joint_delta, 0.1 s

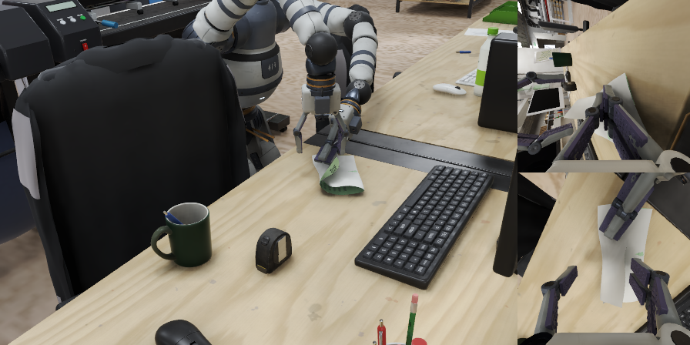R joints 148 0 -21 88 19 -52 28, 441 -327 76, 0 1 -100, 83 56 0, 85. L joints 101 -8 58 65 19 -16 -12, 418 -265 18, 5 -89 -45, -3 45 -89, 0. Torso joints 428. Camera 982 -1301 594, -53 71 -46, 81 58 -4

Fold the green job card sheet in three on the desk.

R500498501496500496502500 L501495493494501498506500
